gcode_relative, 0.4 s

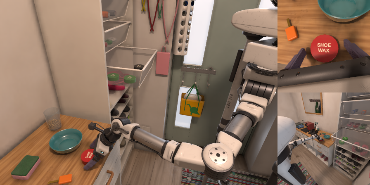R 883 -280 22, 57 -30 -76, -46 -89 1, 110. Camera 968 304 650, -43 -76 -48, -87 49 1

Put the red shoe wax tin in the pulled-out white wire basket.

G91 G1 X0.2 Y-0.6 Z-0.6 A0.0 B0.0 C0.0 S70.0
